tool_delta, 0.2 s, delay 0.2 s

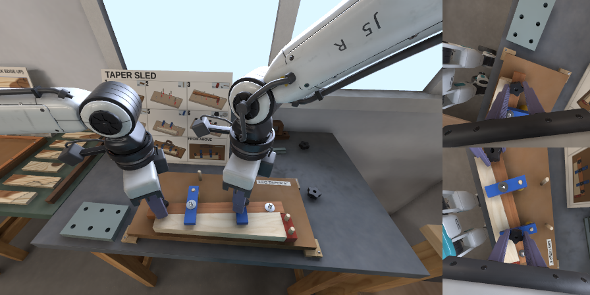R 47 357 209, 0 100 0, 38 0 92, 34. L -148 375 205, 0 100 0, -41 0 91, 34. Base. Camera 440, 0 67 74, 100 0 0

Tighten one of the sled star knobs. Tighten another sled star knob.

R500500499500500500515 L500501500500499500515
